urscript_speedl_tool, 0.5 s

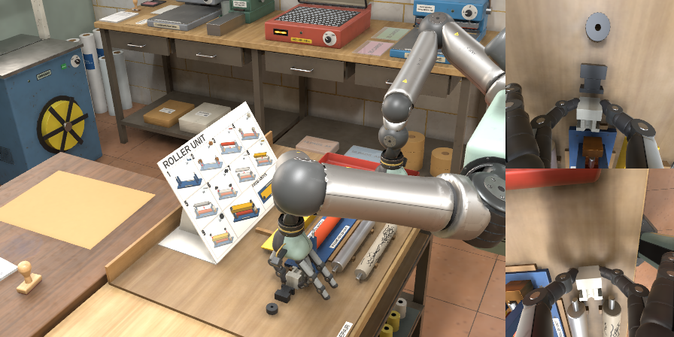R 331 935 1388, 0 100 0, 86 0 -51, 28, tips 0 -25 144, 23 101 130, 0 21 146, -23 102 130. L 46 934 1109, 0 100 0, -86 0 51, 27, tips 0 23 144, 23 -98 133, 0 -21 146, -23 -97 134. Base. Camera 1825, -3 49 87, 100 5 0

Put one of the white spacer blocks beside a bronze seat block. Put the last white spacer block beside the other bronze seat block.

speedl(in_tool([-0.002, 0.000, -0.033, 0.00, 0.00, 0.00]), a=5) # right
rq_move(230) # right
set_thumb([0.000, 0.026, -0.017]) # right
set_index([0.000, -0.016, 0.012]) # right
set_middle([0.000, -0.031, -0.029]) # right
set_ring([0.000, -0.021, 0.014]) # right
speedl(in_tool([-0.002, 0.003, -0.029, 0.00, 0.00, 0.00]), a=5) # left
rq_move(231) # left
set_thumb([0.000, -0.002, 0.000]) # left
set_index([0.000, 0.015, 0.010]) # left
set_middle([0.000, 0.002, -0.001]) # left
set_ring([0.000, 0.017, 0.012]) # left
set_base([0.000, 0.000, 0.000])
